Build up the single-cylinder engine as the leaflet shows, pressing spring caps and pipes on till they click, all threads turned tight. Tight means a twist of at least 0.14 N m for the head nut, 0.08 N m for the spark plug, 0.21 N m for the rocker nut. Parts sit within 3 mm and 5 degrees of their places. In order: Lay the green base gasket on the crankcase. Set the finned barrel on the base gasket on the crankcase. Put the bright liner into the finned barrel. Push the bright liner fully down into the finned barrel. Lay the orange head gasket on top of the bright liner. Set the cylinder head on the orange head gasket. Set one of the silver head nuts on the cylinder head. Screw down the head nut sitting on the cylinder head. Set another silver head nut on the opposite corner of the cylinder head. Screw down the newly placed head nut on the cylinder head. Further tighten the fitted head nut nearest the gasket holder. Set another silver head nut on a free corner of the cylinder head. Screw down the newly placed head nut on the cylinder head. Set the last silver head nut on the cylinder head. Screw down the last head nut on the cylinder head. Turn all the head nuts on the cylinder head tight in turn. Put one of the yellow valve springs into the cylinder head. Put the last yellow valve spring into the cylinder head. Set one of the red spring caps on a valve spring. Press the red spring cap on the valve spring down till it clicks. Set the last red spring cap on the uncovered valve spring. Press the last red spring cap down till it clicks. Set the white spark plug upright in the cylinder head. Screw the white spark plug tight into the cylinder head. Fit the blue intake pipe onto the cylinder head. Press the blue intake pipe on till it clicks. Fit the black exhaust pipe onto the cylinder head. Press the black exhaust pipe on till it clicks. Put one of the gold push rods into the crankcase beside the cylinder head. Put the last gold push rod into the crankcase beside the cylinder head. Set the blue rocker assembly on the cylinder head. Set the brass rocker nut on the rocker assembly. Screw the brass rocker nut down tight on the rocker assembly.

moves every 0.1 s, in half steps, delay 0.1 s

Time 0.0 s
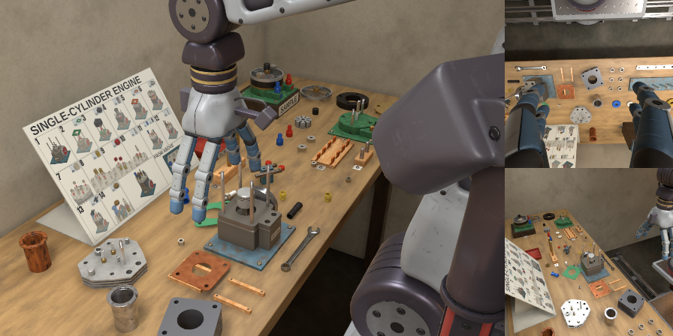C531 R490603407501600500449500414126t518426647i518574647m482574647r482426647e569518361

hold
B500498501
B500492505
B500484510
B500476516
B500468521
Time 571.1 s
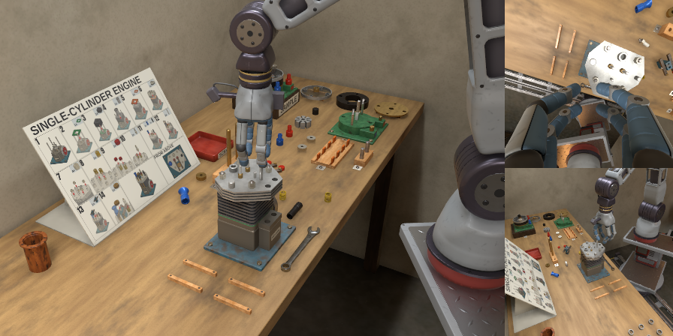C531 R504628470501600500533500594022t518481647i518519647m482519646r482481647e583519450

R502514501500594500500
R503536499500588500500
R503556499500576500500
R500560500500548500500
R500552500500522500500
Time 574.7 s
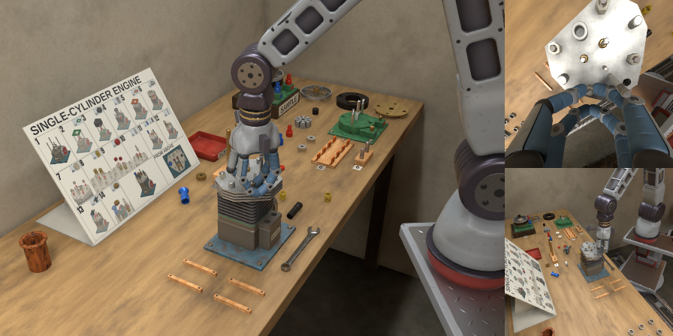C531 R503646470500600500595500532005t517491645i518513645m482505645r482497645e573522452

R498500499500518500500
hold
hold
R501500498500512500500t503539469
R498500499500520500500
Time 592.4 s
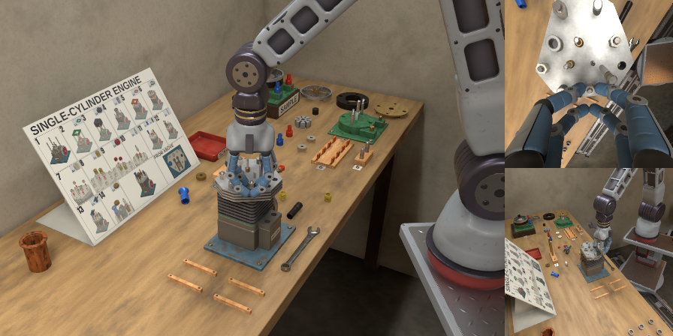C531 R501646469500600500600500497012t519488646i518516646m482507646r482493646e572523452

R510500500500444500500t500495499i500506500m500508500r500492500
R511500502500434500500t500493500i500509501m500510501r500489501
R509500504500436500500t500493500i500507501m500509501
R506500502500458500500t500497501i500503501m500506501r500494501
R502500501i500499500
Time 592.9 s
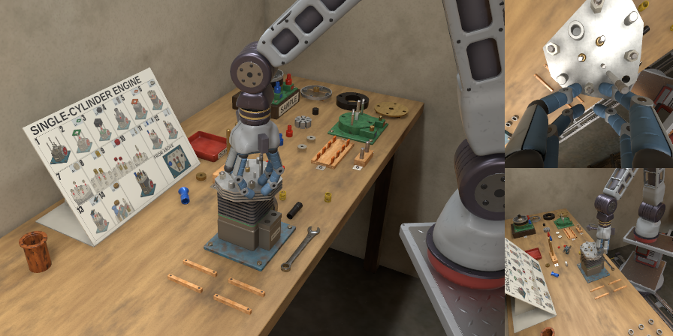C531 R504646470500600500589500546027t519481646i518524646m482517646r482483646e574522452

Ri500498500
Ri500497500r500499500
hold
Ri500498500
Rt500502500m500498500r500502500
R502502501t500505500i500496500m500495500r500505500
R503504499i500496500
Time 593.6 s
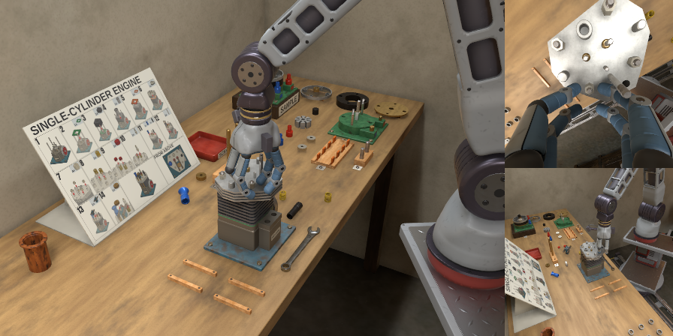C531 R504646470500600500588500547020t519484647i518520646m482516647r482484647e574522452

Rt500505500i500496500m500495500r500505500
Rt500505500i500496500m500495500r500505500
Rt500505500i500496500m500495500r500505500
Rt500505500i500496500m500495500r500505500
R502504501t500499500i500496500m500495500r500505500
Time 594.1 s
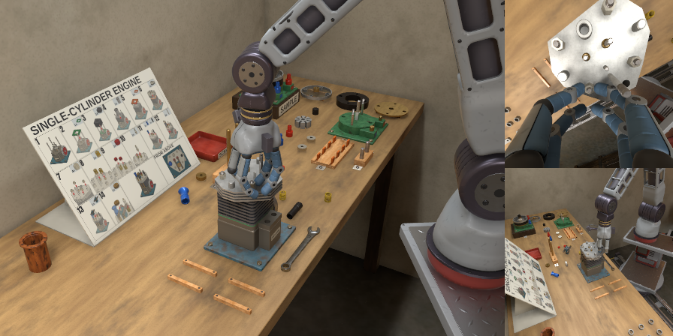C531 R504646470500600500588500547011t519488647i518515646m482510647r482490647e574522452

Rt500499500i500501500m500495500r500505500
Rt500502500i500499500m500498500r500503500
Rt500508497i500493497m500492496r500507496
Rt500513495i500484494m500485492r500514492
Rt500517492i500478490m500480488r500520489
Rr500519490
Rr500518490
R500504500501506498500m500482490
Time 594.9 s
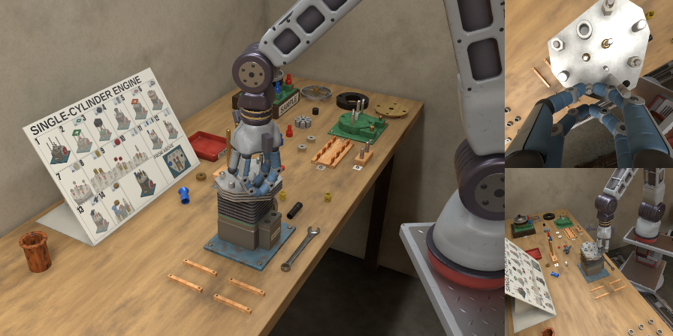C531 R504646470500600500588500547007t518490646i518513646m482505645r482494645e574522452

R497504498501530498500
R494504498498552499500t500515493
R494504498498550499500
R496504499500536500500
R498504499501518498500
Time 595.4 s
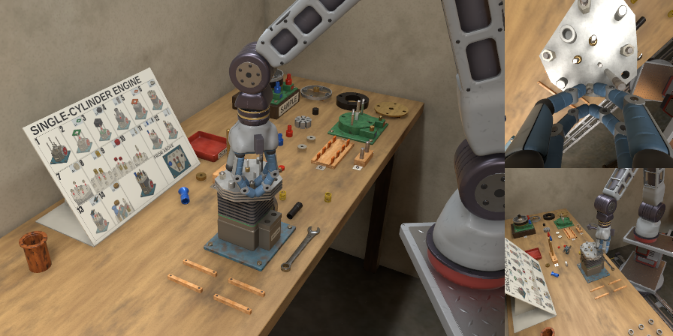C531 R502646470500600500599500517008t517490646i518513646m482505645r482495645e573522452

hold
hold
R503504499498492499500t502519491i499474487m500477487r500523487
R506504499498484499500t502529482i499460474m500464473r500536473
R506504499500486500500t502534477i499454465m500458464r500542464
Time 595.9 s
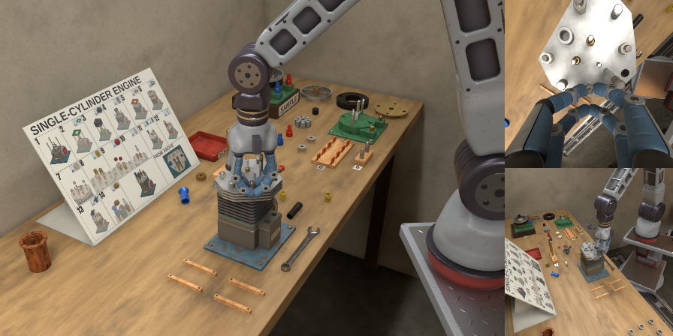C531 R503646470500600500598500522007t518490646i518513646m482505645r482495645e573522452

R504504498500492500500t501535476i499454464m500458463r500542464
hold
Rt501534477i499454465m500458464
R501502498498508499500
R501502498498512499500
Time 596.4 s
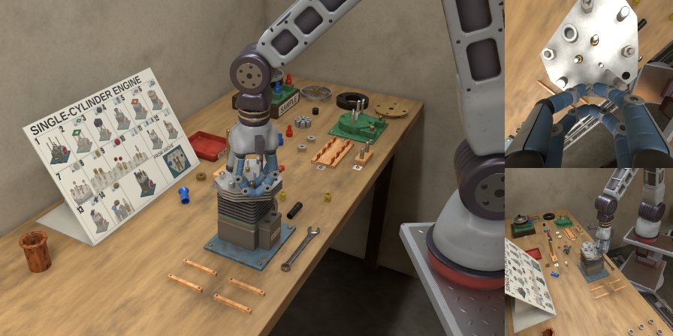C531 R503646470500600500597500523006t518491646i518513646m482504645r482495645e573522452

R500502500498514499500
R501502498501512498500
R501502498501508498500i499454465
Rt502534477i499454465
Ri498454465
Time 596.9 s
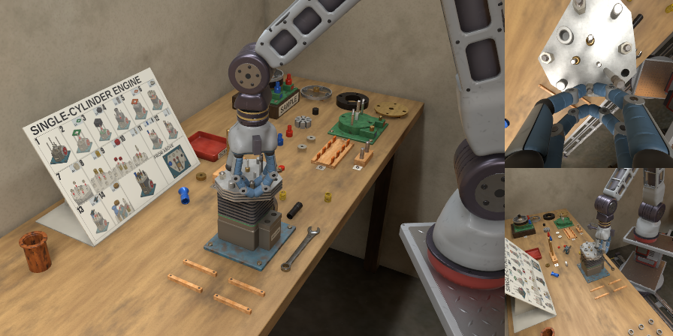C531 R502646470500600501599500517006t517490646i518513646m482504645r482495645e572522452

Ri498454465
Ri498454465
Ri498454465
Ri498454465
Ri498454465
R501502498498500499500i498454465
R506502499498486499500i498454465
R507502500500468500500i498454465
R509502501500460500500i497454465
R509502501500460500500i497454465
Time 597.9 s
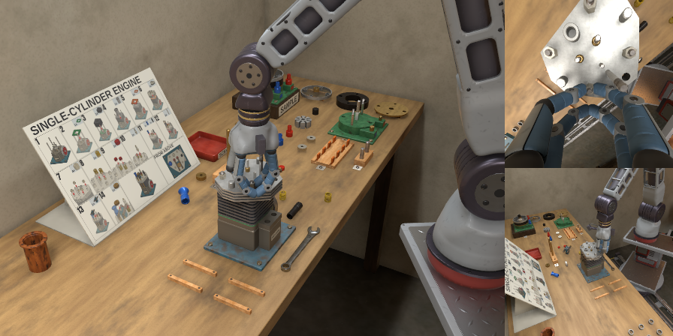C531 R503646470500600500594500535006t518491646i518513646m482504645r482495645e573522452

R506502502498474499500i497454465
Ri497454465
Ri497454465
Ri497454465
Rt500527484i498463476m500466475r500534475
Rt500510496i499486494m500487494r500513494
Rt500499500i500500501m500500501r500500501
Ri500501500m500501500r500499500
Rt500499500
Ri500501500m500500499r500500499
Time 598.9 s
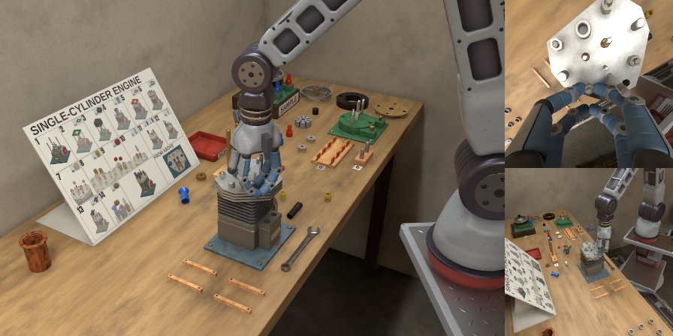C531 R504646470500600500589500546010t519488646i518514646m482507646r482493645e574522452

Rt500498500i500503500m500502499r500498499
Rt500493500i500507500m500508500r500492500
Rt499490500i500510500m500511501r500490501
R500502500t499490500i500510500r500490501
Rt499492501i500509501m500506501r500494501
Rm500503500
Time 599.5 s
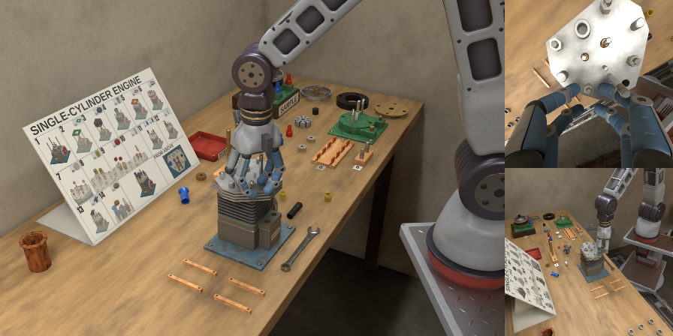C531 R504646470501600500589500546029t518478646i518523646m482517646r482482646e574522452

Rt500501501i500499501m500502500r500498501
Rt500503500i500497501
Rt500503500
Ri500496500
Rt500506498i500490497m500490497r500510496
R498502499500500500500t500514494i500479492m500478491r500522490
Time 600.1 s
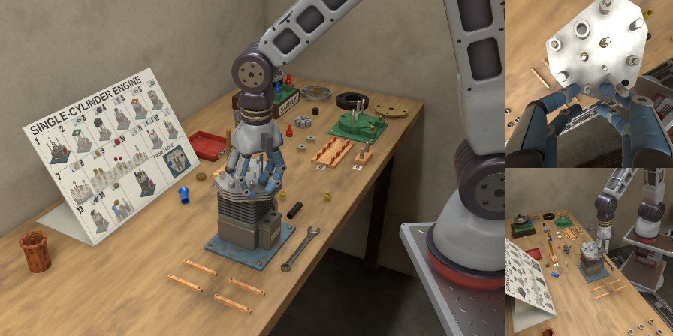C531 R504646470501600500589499546026t518480646i518523646m482519646r482481647e574522452

Rt500519492i500472488m500472487r500528486
R500500500t500495502i500505503m500508503r500492503
R500498500t500491504i500508504
Rt500490504i500510504
R500498500t500495502i500506502
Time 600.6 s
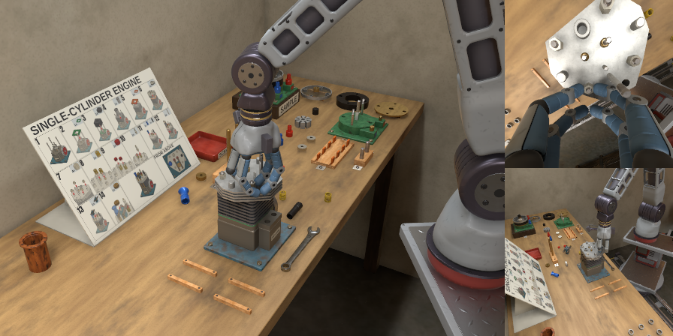C531 R504646470501600500589499546019t518482646i518517646m482515646r482485646e574522452

hold
R500500500
Rt500501500
R500500500t500501499
hold
Ri500501500
R500496500
R500480500i500499500
R500456500
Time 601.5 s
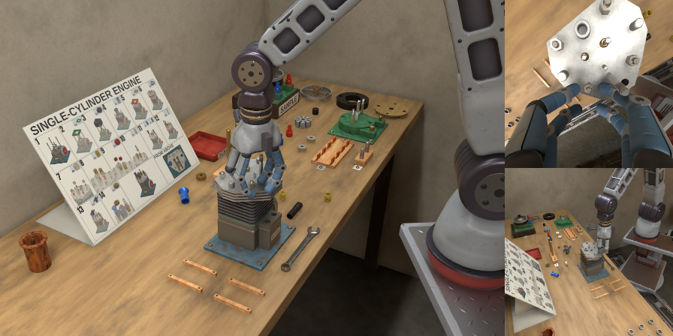C531 R504643470501600500589499546025t518480646i518521647m482519647r482481647e575522452

R499428502500494500500
R498412506500484500500
R495426514500456500500
R491452523500428500500
R490480529500412500500
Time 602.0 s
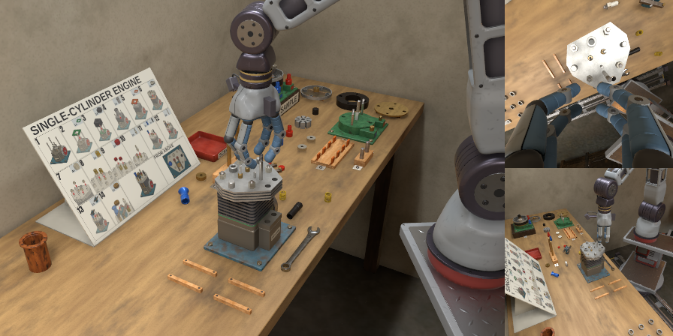C531 R503626473500600500566500575024t518480646i518520647m482519647r482481647e583519450

R488494531501408498500
R487502533501406498500
R488504531500404500500
R488506531500404500500
R488506531500404500500
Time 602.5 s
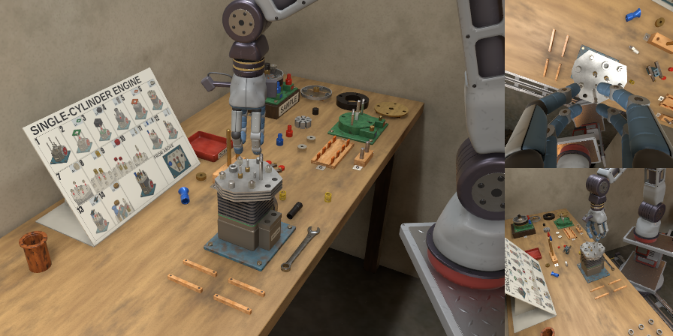C531 R500626481501600500495500600024t518480646i518520647m482519647r482481647e579520453

R488504531500406500500
R488504531500406500500
R488504531500404500500
R490506529500404500500
R488506531500404500500
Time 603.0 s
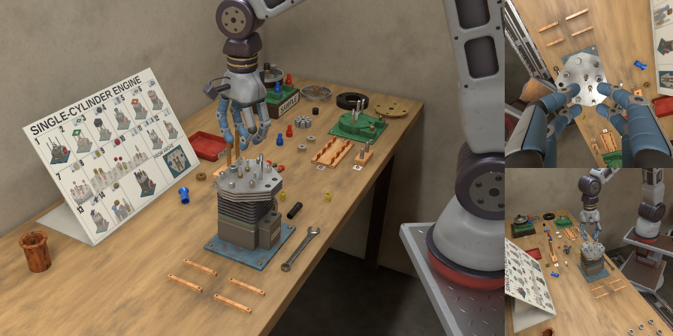C531 R497628489501600500417501555024t518480646i518520647m482519647r482481647e575522457

R488504531500406500500
R488504531500406500500
R488506531502404501500
R488508531502404501500
R490510529500406500500
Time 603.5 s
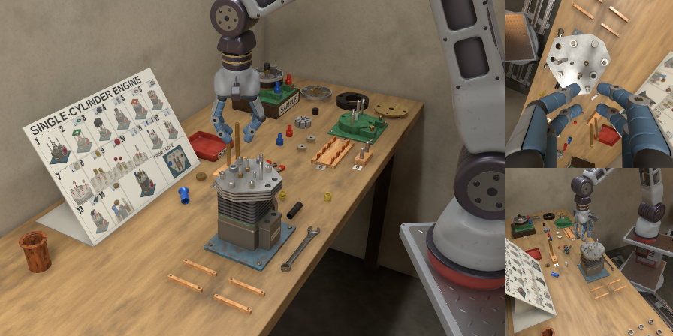C531 R494629497500600500402500481024t518480646i518520647m482519647r482481647e570524461

R491532528500414500500
R492554526500426500500
R494562515500452500500
R498552506500478500500
R500530500
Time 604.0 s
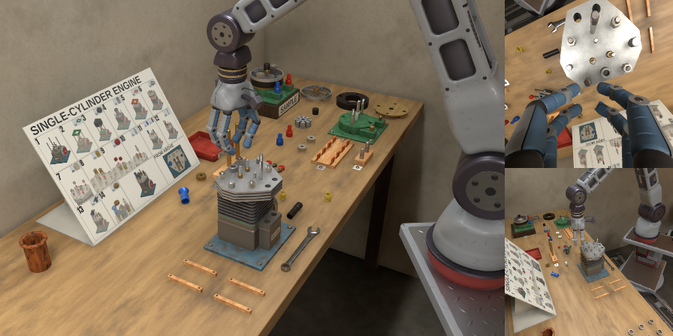C531 R492642502501600499425500433024t518480646i518520647m482519647r482481647e564528466

hold
hold
hold
hold
R498506499500490500500
R498512499500482500500
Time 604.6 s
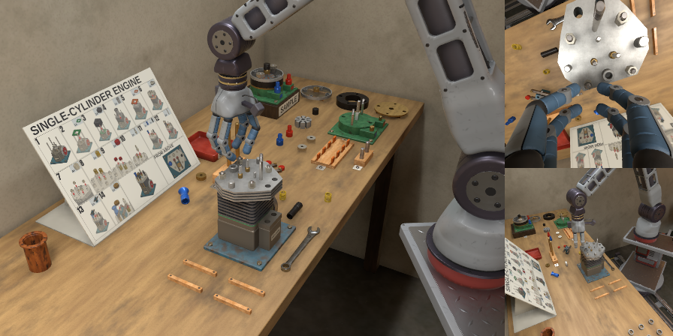C531 R492643502501600500428500430024t518480646i518520647m482519647r482481647e563529466

R498518499498484503500
R500518500497492505500
hold
R500504500499498502500
hold
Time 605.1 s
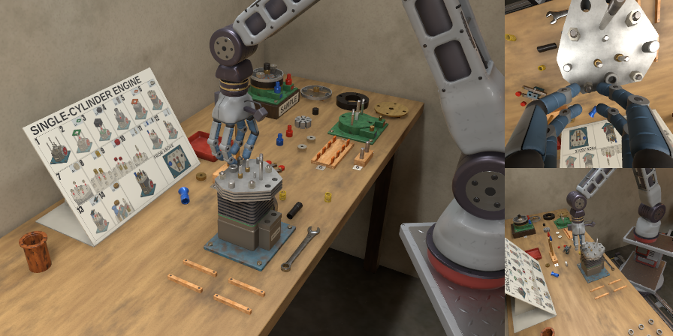C531 R492646502498600498433497426023t518480646i518519647m482519647r482481647e562529467

Ri500501500
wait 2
R500502500t500503500i500496500m500496500r500503500
R500504500t500504500i500495500m500495500r500505500
Rt500504500m500495500
Rt500504500i500495500m500494500r500505500
Rt500504500i500495500m500495500r500505500
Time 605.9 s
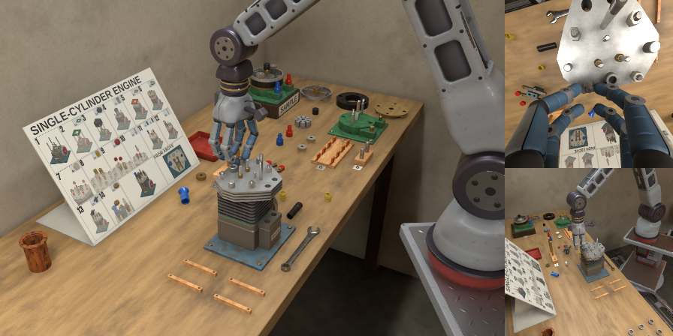C531 R492646502498600498433497426015t518483646i518514647m482513647r482486647e562529467

Rt500505500i500499500m500494500r500505500
Rt500505500m500494500r500505500
Rt500505500m500494500r500505500
Rt500506500m500495500r500505500
Rr500505500
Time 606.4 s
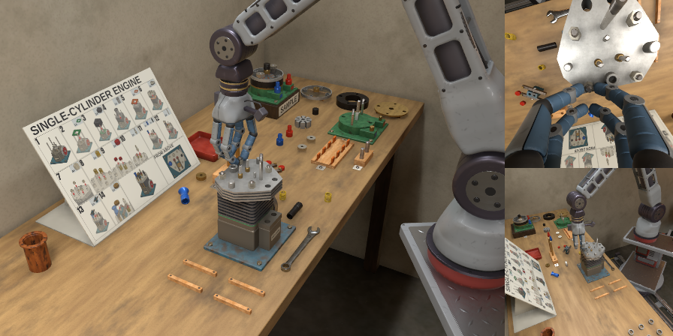C531 R492646502499600498433497426012t518487647i518515647m482506647r482492647e562529467

Rt500507497i500490496m500491496r500509496
R499506497t501519490i500471485m500473483r500526484
Rt501530481i500457471m500459468r500540469
Rt501533478i500454466m500456462r500543464
R501504498500504500500
R503502499501522498500
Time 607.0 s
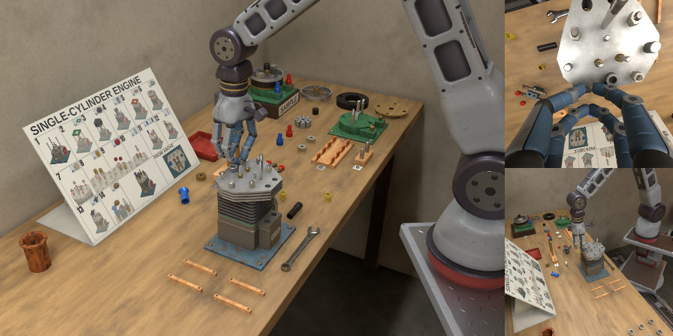C531 R492646502499600498433498426006t518490646i518512646m482504646r482495646e562529467

R504502501503538495500
R504502501502538497500
R502502501501530498500
R503502499500518500500
hold
